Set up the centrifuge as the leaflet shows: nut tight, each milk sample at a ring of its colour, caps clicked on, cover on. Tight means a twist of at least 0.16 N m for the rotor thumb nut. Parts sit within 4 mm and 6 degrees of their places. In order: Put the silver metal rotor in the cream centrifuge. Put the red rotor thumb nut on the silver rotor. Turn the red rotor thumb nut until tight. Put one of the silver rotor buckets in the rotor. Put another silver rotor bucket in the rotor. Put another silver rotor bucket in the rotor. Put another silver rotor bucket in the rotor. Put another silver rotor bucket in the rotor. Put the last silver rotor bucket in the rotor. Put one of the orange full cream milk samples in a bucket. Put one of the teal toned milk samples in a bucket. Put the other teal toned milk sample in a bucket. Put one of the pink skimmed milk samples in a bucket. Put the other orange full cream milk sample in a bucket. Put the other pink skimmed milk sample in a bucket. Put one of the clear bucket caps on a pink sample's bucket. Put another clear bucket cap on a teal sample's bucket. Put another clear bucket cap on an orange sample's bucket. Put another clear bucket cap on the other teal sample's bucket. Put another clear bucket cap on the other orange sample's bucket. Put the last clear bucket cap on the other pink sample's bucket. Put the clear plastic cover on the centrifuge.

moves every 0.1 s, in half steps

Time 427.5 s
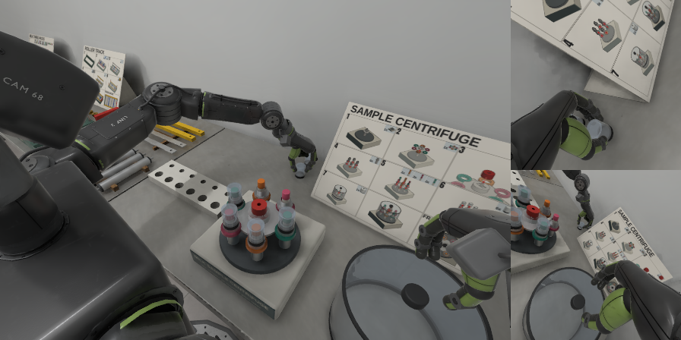C539 R558578290500600500512500599049t515515624i523579626m506579625r490540566l479539560e540574207 L536629411500600500401500486024t515475624i524438625m506434625r490460562l479460556e438565400

L496470498m499511496l500500498e500480498
L496460496r500500497l500499498
L498448496r500499497l501499498
L496440494
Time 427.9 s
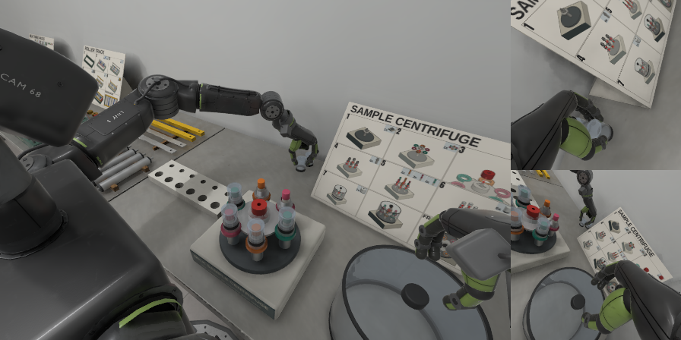C539 R558578290500600500512500599049t515515624i523579626m506579625r490540566l479539560e540573207 L536620410500600500401500486023t516474624i524438625m506434625r490460559l479459554e438561400

L492428493t501479494r500499498l500499498
L487418489e488456493
L485410487
L485404487i498510497r500499499l500499499
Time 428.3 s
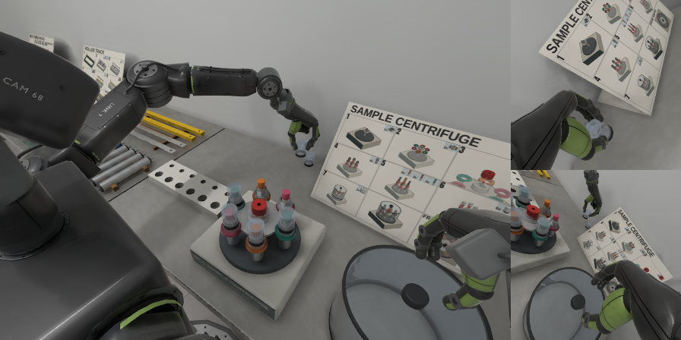C539 R558578290500600500512500599049t515515624i523579626m506579625r490540566l479539560e540574207 L534603408500600500401500486023t516474624i524438625m506434625r490459557l479459552e435552399

L483400485e487452489
L481402481
L474412468502504500500r500499499
L465430448504506500500
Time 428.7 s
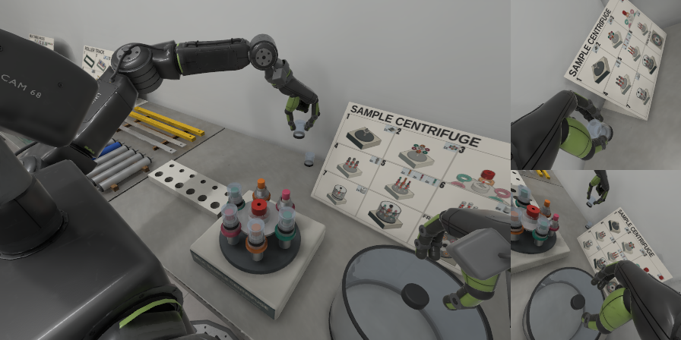C539 R559578290500600500512500599049t515515624i523579626m506579625r490540566l479539560e540573207 L530583402500600501401500487023t516474624i524438625m505434625r490458556l478458551e431542397

L458450431504508502500e461452490
L453474417506510502500t500476492i498512496m500513495r499499499
L448492411506512502500t501473491i498514495m500514494
L446498407506512500500t501470489i498515494m500516493e461466488
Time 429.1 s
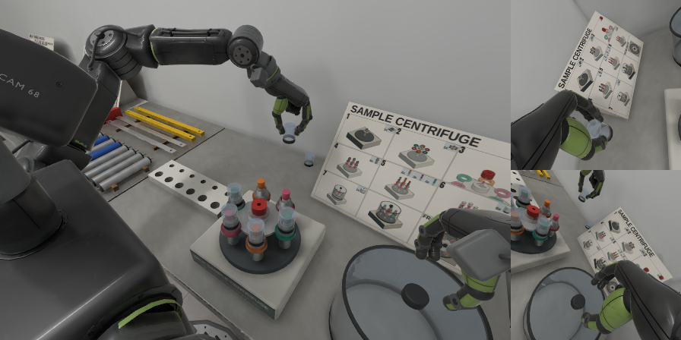C539 R558578289500600500512500599049t515515624i523579626m506579625r490540566l479539560e540573207 L520579384500600506400500495023t515474624i524438625m506434625r490457556l478458551e422533396

L448496409506512500500
L448496411506510502500i498514495
L451496417506510502500e479466479
L457498423506510502500
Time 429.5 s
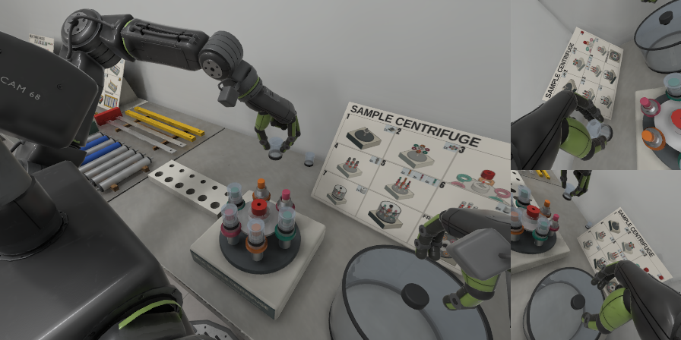C539 R558578290500600500512500599049t515515624i523579626m506579625r490540566l479539560e540573207 L510578366501599511400500502022t514474624i524439625m506434625r490457556l478458551e415526392

L462500430506510502500
L468500440504508500500
L473502452502506500500
L480508463502506500500t503473491i497512496m500515494
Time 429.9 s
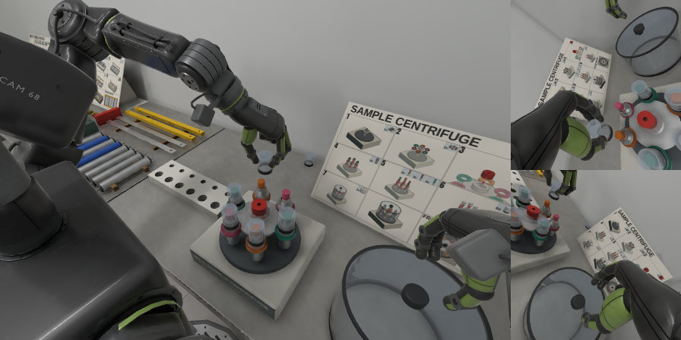C539 R558578289500600500512500599049t515515624i523579626m506579625r490540566l479539560e540573207 L504579355501599514400500507022t514474624i524439625m506434625r490457556l478458551e413521388

L487514477t502479494i498509497m500512495l500500499e503490490
L493516490
L496512498
hold
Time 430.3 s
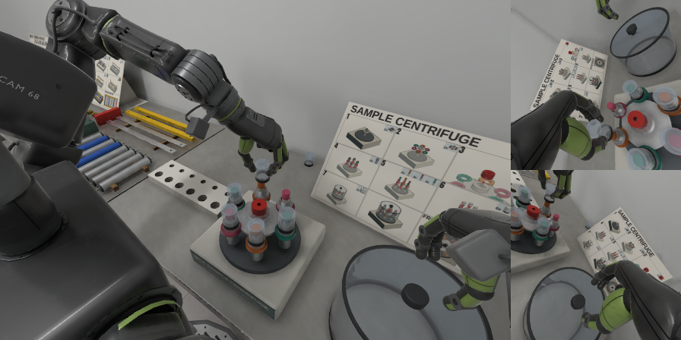C539 R558578289500600500512500599049t515515624i523579626m506579625r490540566l479539560e540573207 L503582352501599515400500509023t515474624i524439625m507434625r490457555l478458550e414520387

hold
hold
L496504502
L494510504502500500500
L494514502
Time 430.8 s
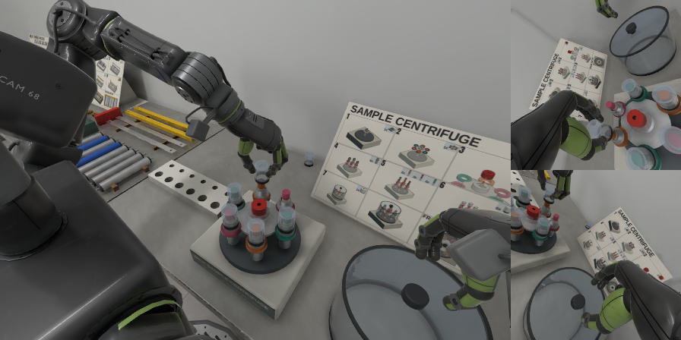C539 R558578289500600500512500599049t515515624i523579626m506579625r490540566l479539560e540573207 L502583352501599515400500509023t515474624i524439625m507434625r490457555l478458550e414521388

L496514500
L498516500
L498516498
L498516498
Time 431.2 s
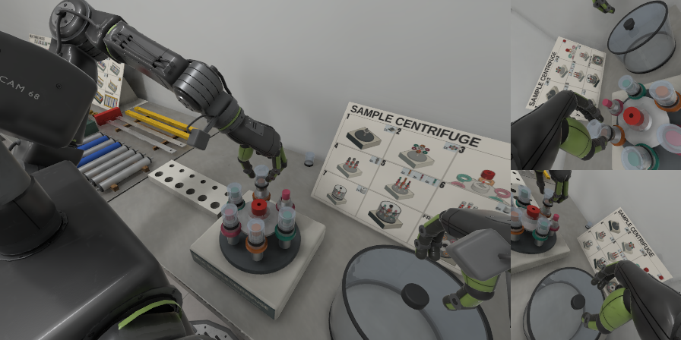C539 R558578289500600500512500599049t515515624i523579626m506579625r490540566l479539560e540573207 L502587352501599516400500509023t515474624i524439625m507434625r490457555l478458550e415521388

L500514500
L498510500
L496508500
hold
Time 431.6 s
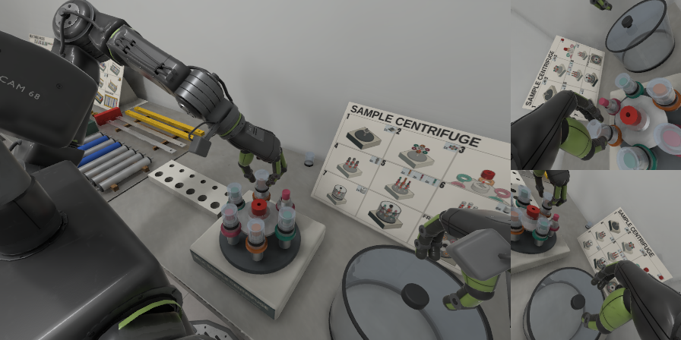C539 R558578289500600500512500599049t515515624i523579626m506579625r490540566l479539560e540573207 L502590352501599516400500509023t515474624i524439625m507434625r490457555l478458550e416522388

hold
hold
L498500502t503478493
L498502502
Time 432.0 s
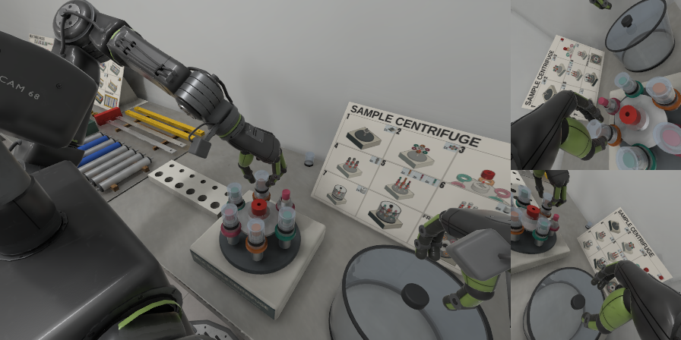C539 R558578289500600500512500599049t515515624i523579626m506579625r490540566l479539560e540573207 L502590352501599516400500509023t515474624i524439625m507434625r490457555l478458550e416522388

L498502504
L498502504
L498500504
L498500504498500500500
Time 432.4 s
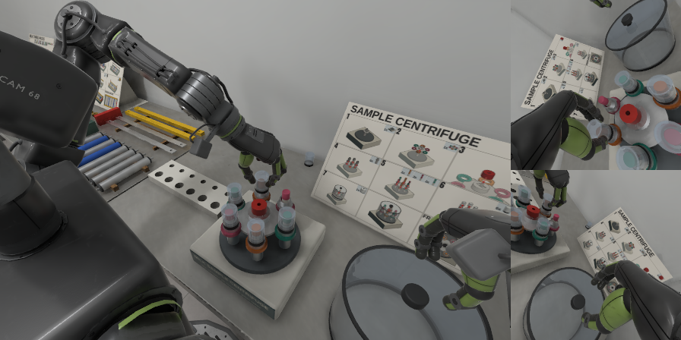C539 R558578289500600500512500599049t515515624i523579626m506579625r490540566l479539560e540573207 L502591352501599516400500509023t516474624i524438625m507434625r490457555l478458550e416522389

L498500504496500498500
L498500504494500498500e494502502
L496502504494500498500
L496502504492500501500
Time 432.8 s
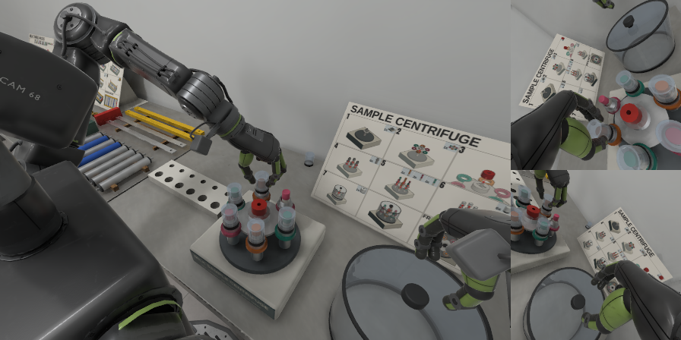C539 R558578289500600500512500599049t515515624i523579626m506579625r490540566l479539560e540573207 L502591353502599511400501509023t516474624i524438625m507434625r490457555l478458550e414523390

L498502504492500499500
L498500504492500499500
L498502504492500499500
L498500504492500499500
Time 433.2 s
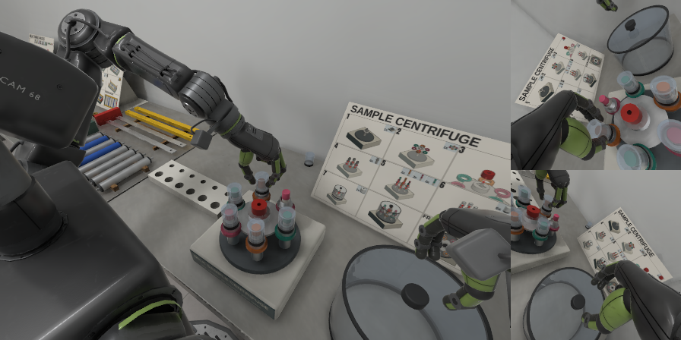C539 R558578290500600500512500599049t515515624i523579626m506579625r490540566l479539560e540573207 L502592354503600505400502509023t516474624i524438625m507434625r490457555l478458550e413526392

L498500504494500500500
L498500502494500500500
hold
hold
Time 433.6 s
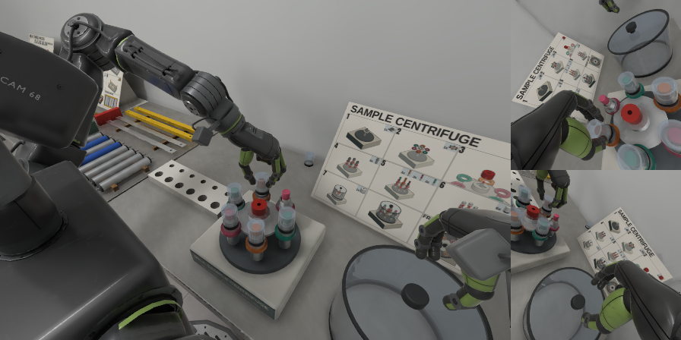C539 R558578290500600500512500599049t515515624i523579626m506579625r490540566l479539560e540573207 L502592354502600502400502509023t516474624i524438625m507434625r490457555l478458550e413528394

hold
L496502500t500479494
L496506500
L496508500
L496506500
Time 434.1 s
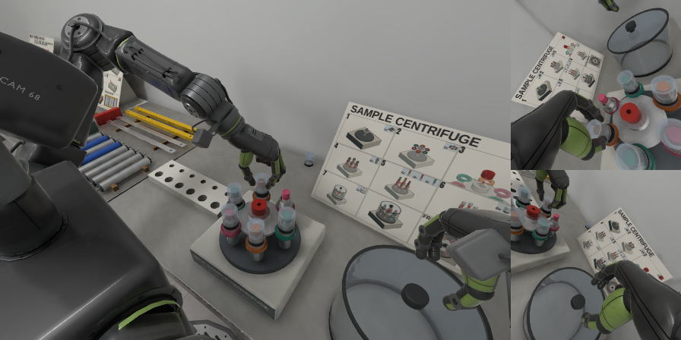C539 R558578289500600500512500599049t515515624i523579626m506579625r490540566l479539560e540573207 L502593354502600502400502509023t515474624i524439625m507434625r490457555l478458550e413528394

L498506500
L498508500
L498510500t502475492i498510496m499513495
L498510500t502472490i498512496m499514494
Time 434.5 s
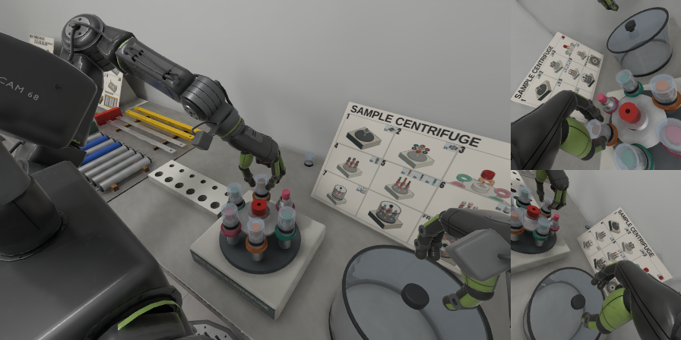C539 R558578289500600500512500599049t515515624i523579626m506579625r490540566l479539560e540573207 L502594354503600502400503509023t515474624i524439625m506434625r490457555l478458550e413528394

Lt503469488i498513495m499516493
hold
Lt503470489
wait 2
L496506502
L496502502
L498500502
L498496502
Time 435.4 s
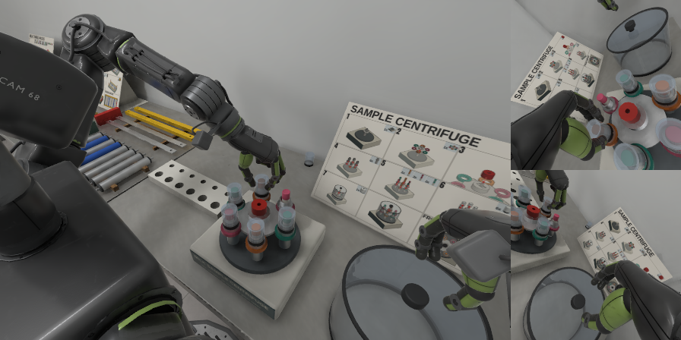C539 R558578289500600500512500599049t515515624i523579626m506579625r490540566l479539560e540573207 L502594354502600502400502509022t515474624i525439625m506434625r490457555l478458550e413528394

L498494502
L498492502t503473491i497511496m500514494
L498492500t502479494i498508498m500511496
hold
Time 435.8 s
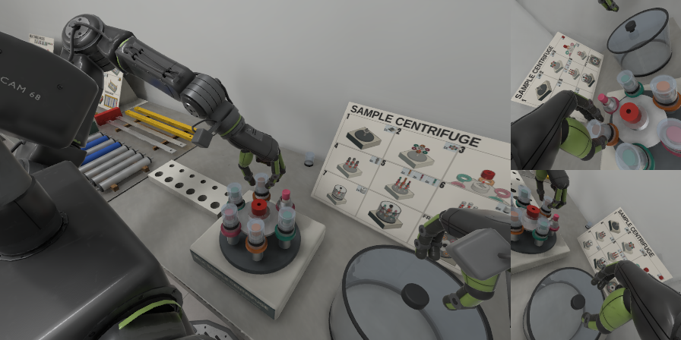C539 R558578290500600500512500599049t515515624i523579626m506579625r490540566l479539560e540573207 L502593354502600502400502509022t515474624i524439625m506434625r490457555l478458550e413528394

hold
Li498509497m499512495
hold
L498502500
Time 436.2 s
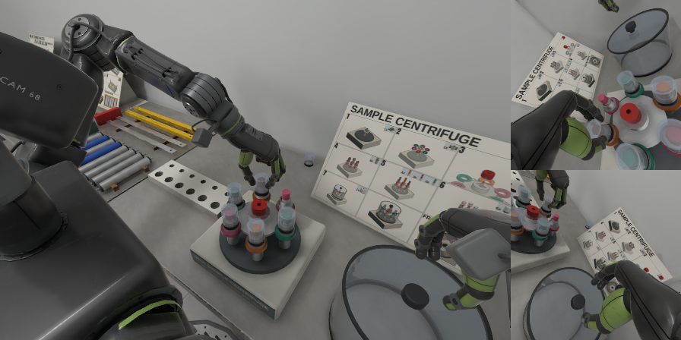C539 R558578290500600500512500599049t515515624i523579626m506579625r490540566l479539560e540573207 L502593354502600502400502509023t515474624i524439625m506434625r490457555l478458550e413528394

L498504500
L496506500
L496504500
hold
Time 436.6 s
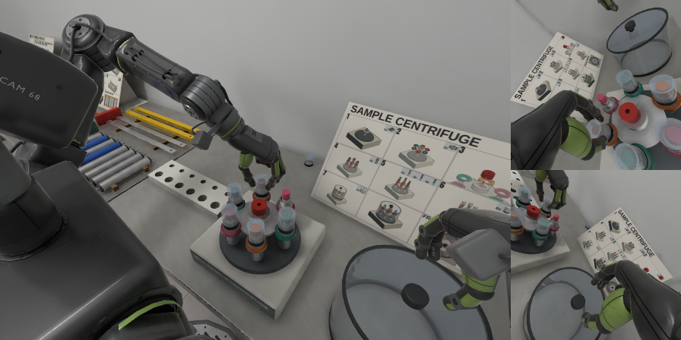C539 R558578289500600500512500599049t515515624i523579626m506579625r490540566l479539560e540573207 L502594353503600502400502509023t515474624i524439625m506434625r490457555l478458550e413528394

Lt501476492i498511496m500513494
Lt502473491i498512496m500514494
Lt502470489i497514495m500516493
Lt501477492i498510496m500512495
Lt500492498i499503499m500504499
Lt500501500i500499500m500499500
Lt500503500i500497500m500497500
Lt500505500i500495500m500495500
L498502502t500512500i501484500m500488500r500502504l500500503
Lt500509500i500484500m500490500r500501503l500501504
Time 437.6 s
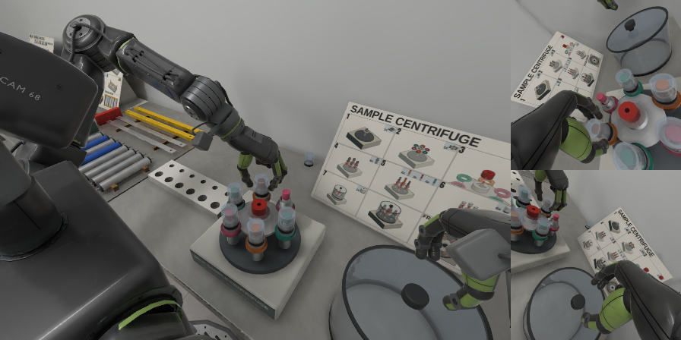C539 R558578290500600500512500599049t515515624i523579626m506579625r490540566l479539560e540573207 L502595354502600502400502509041t515483624i525427625m506425625r490458557l478458552e413528394

Lt500505500i499490500m500494500r500502507l501503506
Li499498500r500501504l501502503
Lt500499500m500501500l501502504
Li500501500r500500502
hold
L498496500r500500502l500500502
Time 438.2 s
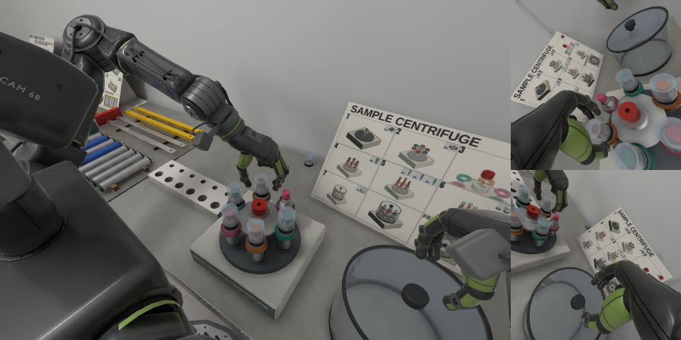C539 R558578289500600500512500599049t515515624i523579626m506579625r490540566l479539560e540573207 L502594354502600502400502509047t515484624i524422625m506422625r490460563l479461558e413528394

L498488500r500500502
L498476500r500500502
L498462500e492486493
L500454502
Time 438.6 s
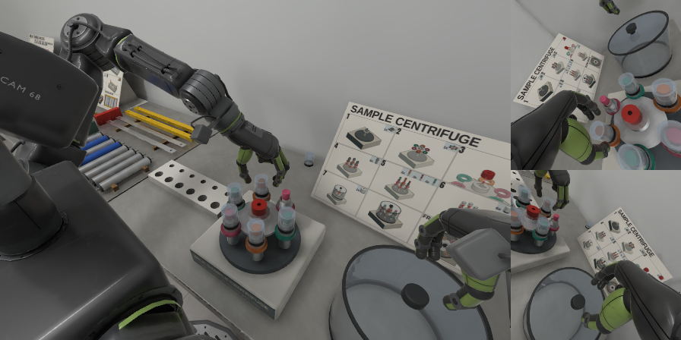C539 R558578290500600500512500599049t515515624i523579626m506579625r490540566l479539560e540573207 L502591354502600502400502509047t515484624i524422625m506422625r490460565l478461559e412527394

L507454514
L514462529502498498500
L525478551504496498500
L534492568504496498500e512514507
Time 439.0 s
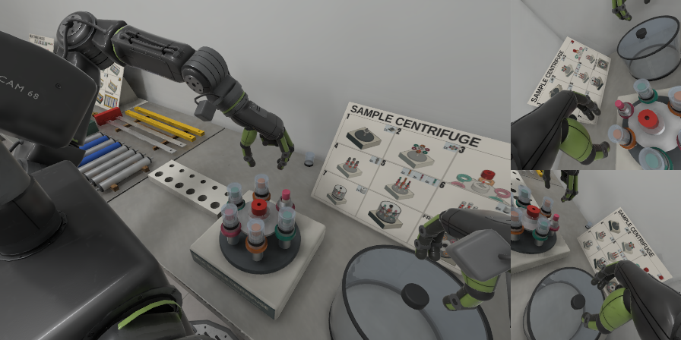C539 R558578289500600500512500599049t515515624i523579626m506579625r490540566l479539560e540573207 L506582360503600503400503508047t515484624i524422625m506422625r490460566l478461560e411527394

L543500579504496498500
L549502585506496496500
L550506587506494496500
L547508585506494496500e529524508
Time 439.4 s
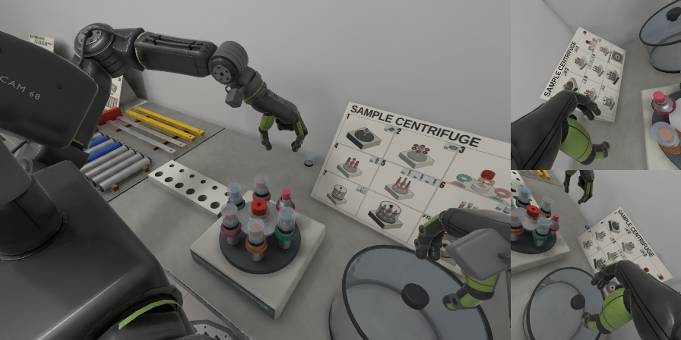C539 R558578290500600500512500599049t515515624i523579626m506579625r490540566l479539560e540573207 L516583377505600507400505504047t515484624i524422625m506422625r490460566l478461560e416533397

L545514585508494494500
L545522583508494494500
L545532581508494494500e535534508
L545538579508496494500
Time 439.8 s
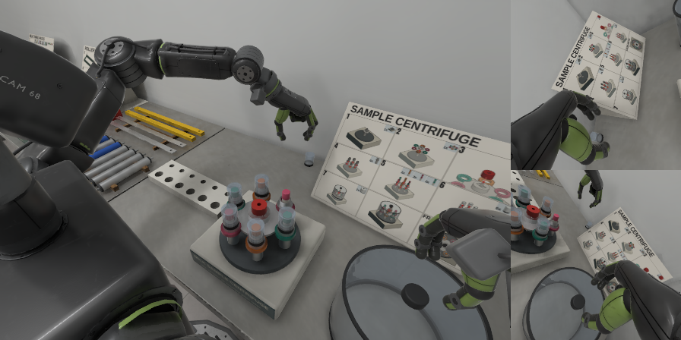C539 R558578290500600500512500599049t515515624i523579626m506579625r490540566l479539560e540573207 L527588396508599511400508500047t515484624i524422625m506422625r490460566l478461560e423540399

L543544575508496494500
L539548574508496494500e534542504
L536550570507496492500
L536550566507496492500
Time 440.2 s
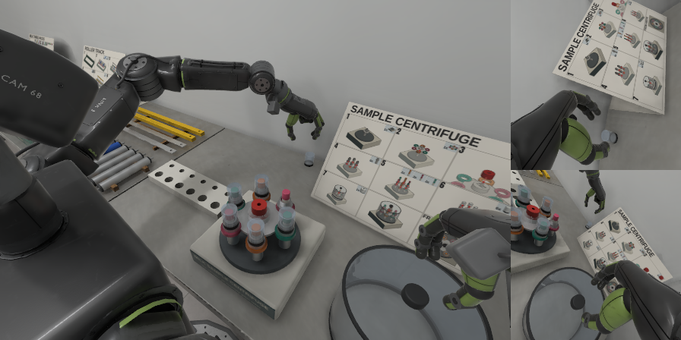C539 R558578290500600500512500599049t515515624i523579626m506579625r490540566l479539560e540573207 L535597410511598516401511499047t515484624i524422625m506422625r490460566l478461560e431549400

L534548558506496494500
L529542550506496496500
L522540535
L515540521504498496500
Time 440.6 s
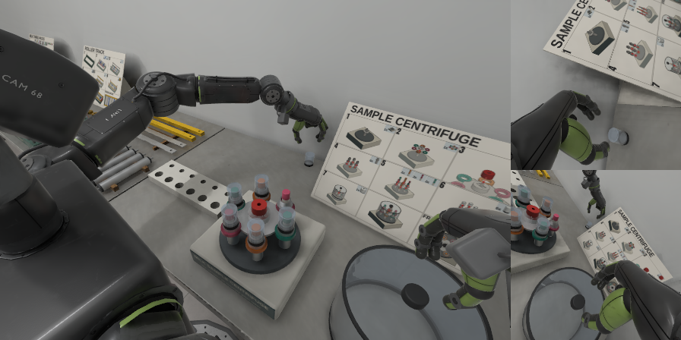C539 R559578290500600500512500599049t515515624i523579626m506579625r490540566l479539560e540573207 L543609423514597520401515496047t515484624i524422625m506422625r490460566l478461560e438560399

L509538513
L507534510e516520495
L504532508500500500500
L503530508
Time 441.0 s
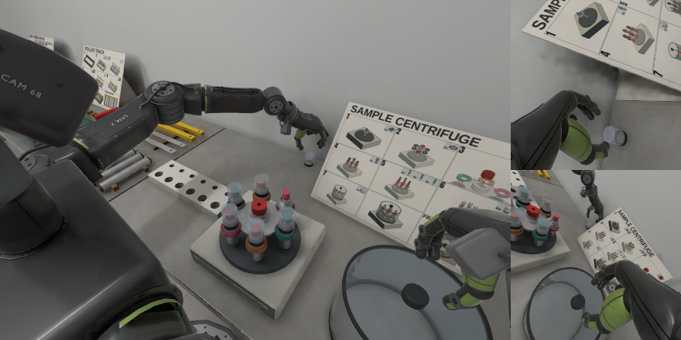C539 R558578290500600500512500599049t515515624i523579626m506579625r490540566l479539560e540573207 L545617425515597521401516496047t515484624i524422625m506422625r490460566l478461560e441565399

L502524506
L502516504
L498508500
hold
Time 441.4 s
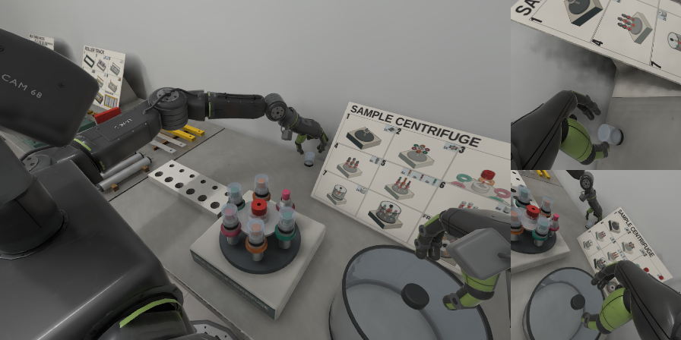C539 R558578290500600500512500599049t515515624i523579626m506579625r490540566l479539560e540573207 L546622426515597521401516496047t515484624i524422625m506422625r490460566l478461560e442568398

hold
L498498500
hold
hold
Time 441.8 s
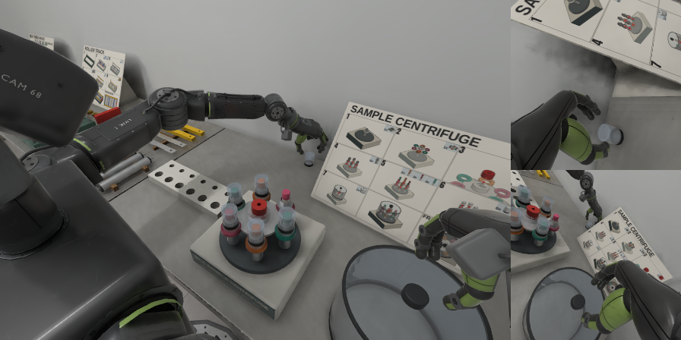C539 R558578290500600500512500599049t515515624i523579626m506579625r490540566l479539560e540573207 L546622426515597521401516496047t515484624i524422625m506422625r490460566l478461560e442568398

L498504502
L498514504
L500522504
L500524504
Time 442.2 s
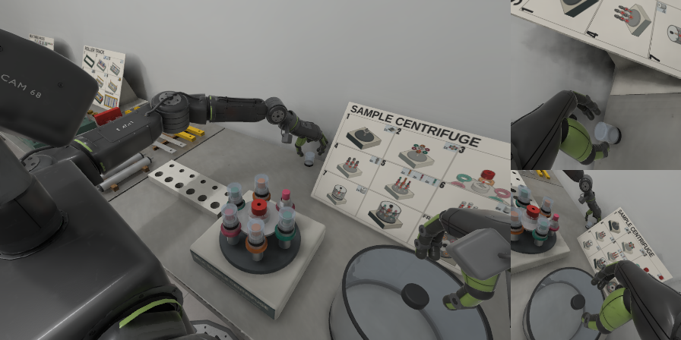C539 R558578290500600500512500599049t515515624i523579626m506579625r490540566l479539560e540573207 L546625427515597521401516496047t515484624i524422625m506422625r490460566l478461560e443570398

L500522502
L498518500
L496514500
L496510500
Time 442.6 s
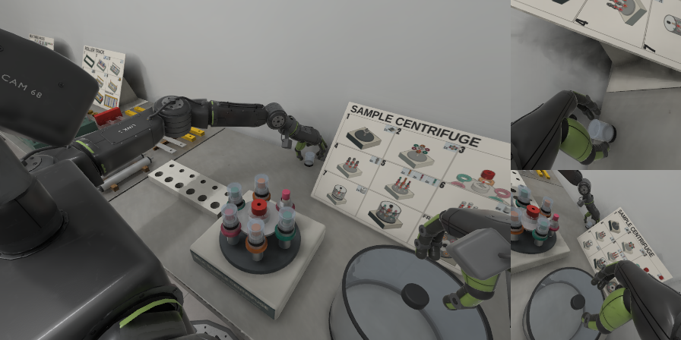C539 R558578290500600500512500599049t515515624i523579626m506579625r490540566l479539560e540573207 L546629427515597521401516496047t515484624i524422625m506422625r490460566l478461560e444573398

hold
hold
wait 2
Lt500495500i500505500m500505500
hold
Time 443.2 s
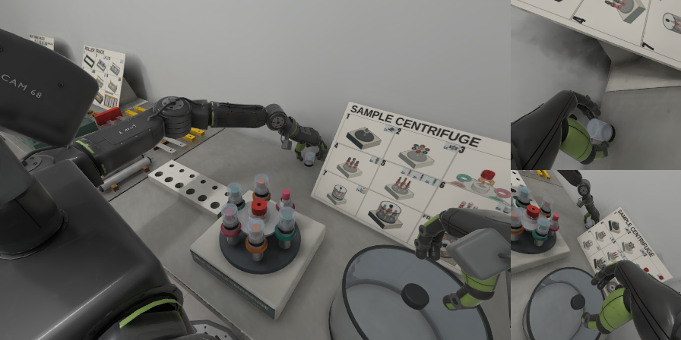C539 R558578290500600500512500599049t515515624i523579626m506579625r490540566l479539560e540573207 L546630427515597521401516496043t515482624i524424625m506425625r490460566l478461560e444574398

Li500505500m500505500
Lt500497500i500505500m500505500
Lt500497500i500504500m500505500
Li500505500m500505500
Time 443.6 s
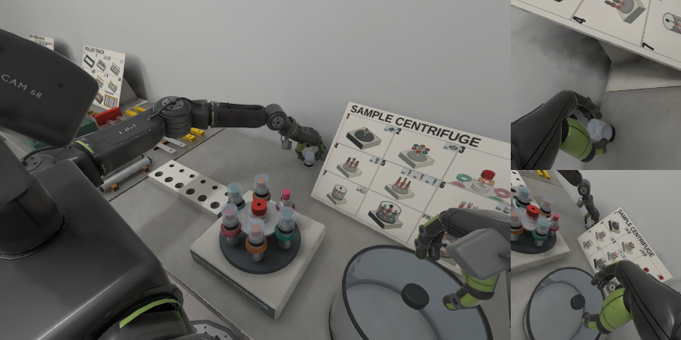C539 R558578290500600500512500599049t515515624i523579626m506579625r490540566l479539560e540573207 L546630427515597521401516496032t515478624i524430625m506431625r490460566l478461560e444574398

Lt500497500i500505500m500505500
Lt500497500m500505500
Lt500501500i500505500m501500500
Li500505500
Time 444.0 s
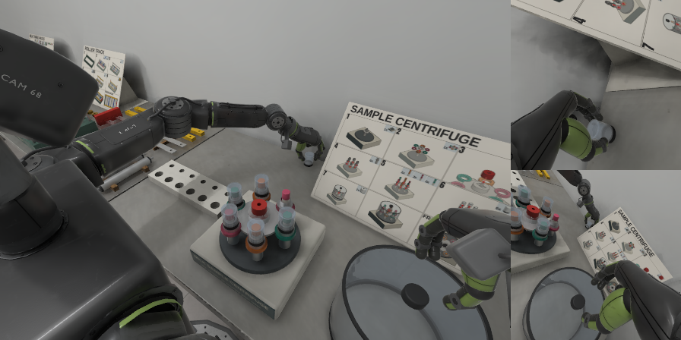C539 R558578290500600500512500599049t515515624i523579626m506579625r490540566l479539560e540573207 L546630427515597521401516496029t515478624i524436625m506433626r490460566l478461560e444574398

Li500505500
Li500503500
Lt500490499i499503499m499506498r500500499l501500499
Lt501483497i499506498m499509497r500500497l501500497
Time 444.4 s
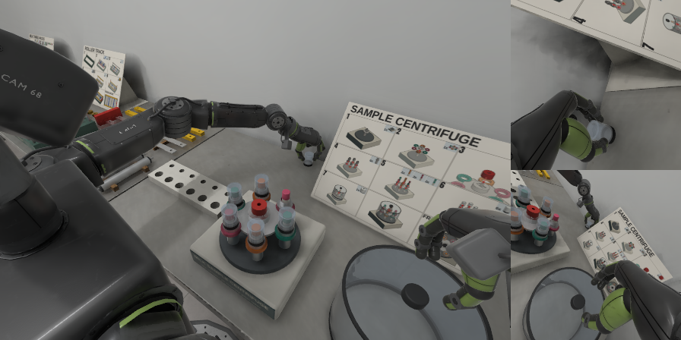C539 R558578290500600500512500599049t515515624i523579626m506579625r490540566l479539560e540573207 L546630427515597521401516496026t515477624i524439625m506434625r490460565l479461559e444574398

L496488500
L498476500t501483496i499508497m500508497r500500497
L498464498t501481494i498509496m500510496r500500497l501500497
L496454494t501479494i498510496m500511496e498470500
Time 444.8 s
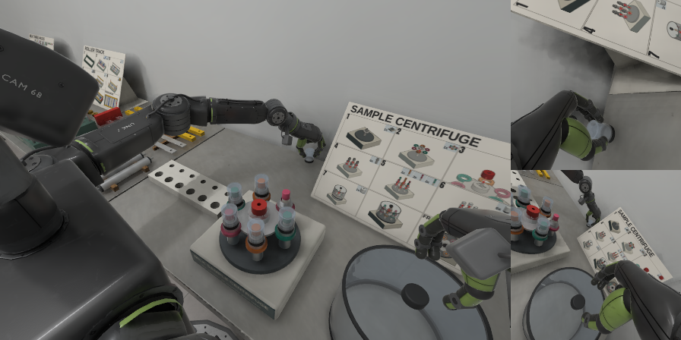C539 R558578290500600500512500599049t515515624i523579626m506579625r490540566l479539560e540573207 L546625427515597521401516496023t516475624i524439625m506435625r490460561l479461555e443572398

L491442491t501477493i498511496m499513495r500500497
L487434487t501476493r500499497l500500498
L481424481i498512496l500500498
L476414475t502475492r500499497l500499498e474440504
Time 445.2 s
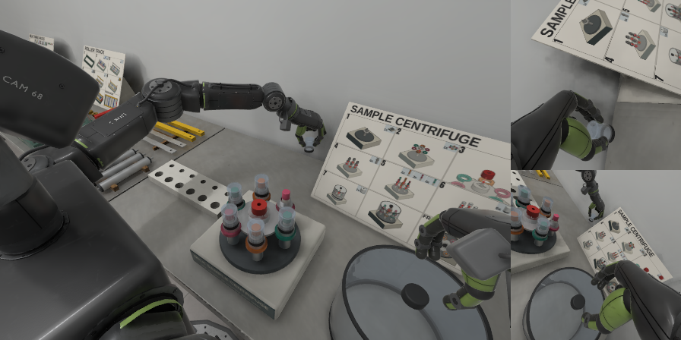C539 R558578290500600500512500599049t515515624i523579626m506579625r490540566l479539560e540573207 L544610424515597521401516496023t515476624i523440625m505436625r490459558l479461553e440562399

L476406469t502474491m500513495r500499498
L476404463t502472491i498512496l500499499
L474404462m500514495r500499499l500499499e472440494
L471406456t502469489i498515495m500516494r500499499
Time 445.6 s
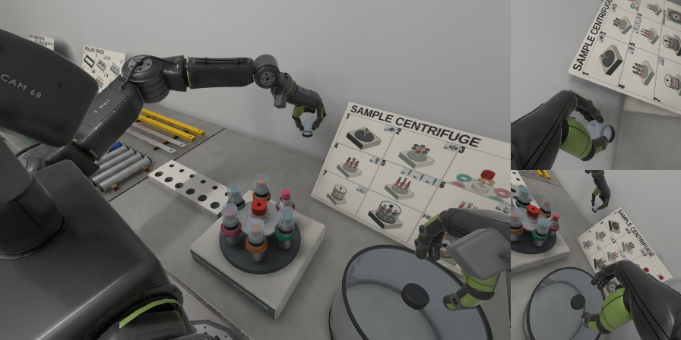C539 R558578290500600500512500599049t515515624i523579626m506579625r490540566l479539560e540573207 L539590416515597521401516496022t516475624i523440625m506435625r490458557l479459551e433549399

L468420442498502498500i498515494m500516493l500499499
L467440428496504498500r500499499e465452490
L465462416496506498500
L462482408496506496500
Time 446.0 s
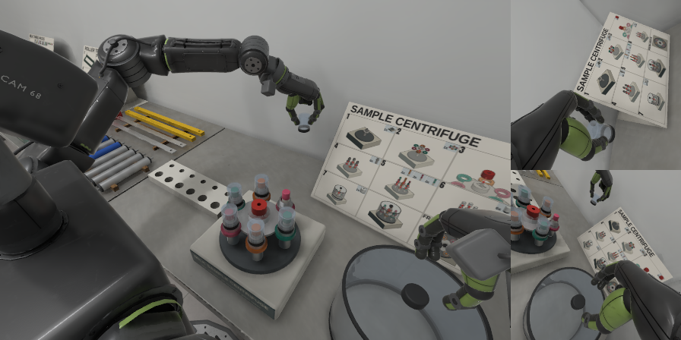C539 R558578290500600500512500599049t515515624i523579626m506579625r490540566l479539560e540573207 L532579400517597519402518499022t515476624i525441625m507436625r490457556l478459551e425538397

L464494406496506496500e467466490
L466498404496506496500
L466498402494506496500t502468488i497513495
L464496400494506496500e481468483
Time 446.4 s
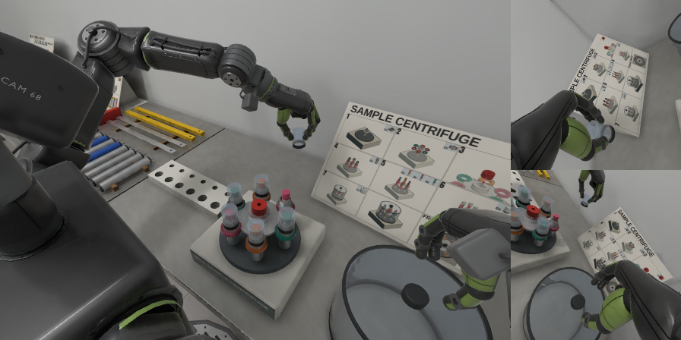C539 R558578290500600500512500599049t515515624i523579626m506579625r490540566l479539560e540573207 L525579379521597515402521502022t515475624i524441625m507436625r490457556l478459551e419531395

L464496400496508496500
L466498402496508496500
L468500410496506496500e497472478
L471498418496504496500
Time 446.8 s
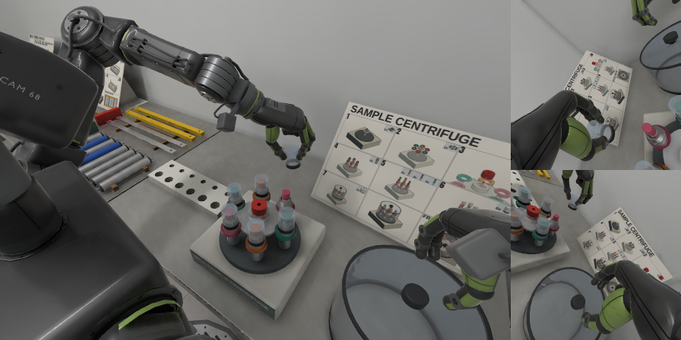C539 R558578290500600500512500599049t515515624i523579626m506579625r490540566l479539560e540573207 L520579361525596512403524506022t515475624i524441625m507436625r490457556l478459551e417525390

L473498430496504496500
L478498439496504498500
L483504455498504498500
L486512469e507492490
